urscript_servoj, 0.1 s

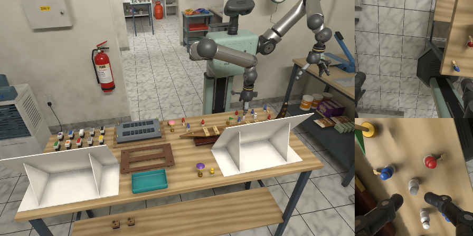R joints 114 13 -110 121 -66 12 39, 388 -16 68, 0 0 -100, -93 37 0, 28, tips 0 -24 145, 23 103 129, 0 22 147, -23 103 129. L joints -7 142 17 121 -61 45 -125, 418 344 266, 0 0 -100, 0 -100 0, 126, tips 0 76 145, 23 -102 129, 0 -74 147, -23 -102 129. Torso joints 681. Base. Camera 1442 -633 850, -80 15 -58, 20 98 -3
servoj([1.9824, 0.2219, -1.9188, 2.1198, -1.1494, 0.2071, 0.6802]) # right
rq_move(198) # right
set_thumb([0.000, -0.024, 0.145]) # right
set_index([0.023, 0.103, 0.129]) # right
set_middle([0.000, 0.022, 0.147]) # right
set_ring([-0.023, 0.103, 0.129]) # right
servoj([-0.1142, 2.4723, 0.3017, 2.1151, -1.0693, 0.7821, -2.1859]) # left
rq_move(0) # left
set_thumb([0.000, 0.076, 0.145]) # left
set_index([0.023, -0.102, 0.129]) # left
set_middle([0.000, -0.074, 0.147]) # left
set_ring([-0.023, -0.102, 0.129]) # left
set_torso([0.681])
set_base([0.000, 0.000, 0.0000])

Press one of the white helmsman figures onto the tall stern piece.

servoj([1.9645, 0.2125, -1.9285, 2.1160, -1.1443, 0.1870, 0.6823]) # right
set_thumb([0.000, -0.023, 0.145]) # right
set_index([0.023, -0.103, 0.129]) # left
set_ring([-0.023, -0.103, 0.129]) # left
set_base([0.000, 0.000, -0.0001])
